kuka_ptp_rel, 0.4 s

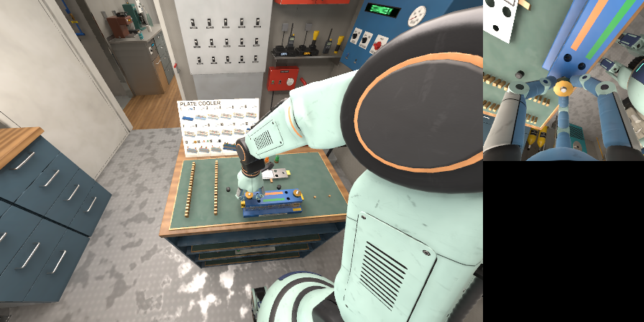R joints -22 15 124 -2 38 -157, 360 149 121, -1 0 -100, -100 -2 1, 25, tips 0 -21 146, 18 10 146, -18 10 146. Torso joints 321. Base. Head -5 49. Camera 47 204 680, 66 -5 -75, -8 -100 0

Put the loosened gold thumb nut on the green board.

PTP_REL {A1 -0.07, A2 -3.07, A3 -1.57, A4 0.17, A5 4.61, A6 0.07}
GRIP(10.8)
